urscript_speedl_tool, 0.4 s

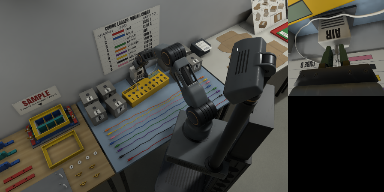R -85 1099 1133, -27 87 42, -84 0 -54, 21. Base. Camera 1242, -3 78 62, 100 4 0

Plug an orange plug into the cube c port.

speedl(in_tool([-0.007, 0.041, -0.097, -0.08, 0.02, 0.16]), a=5)
rq_move(199)
set_base([0.000, 0.000, 0.000])
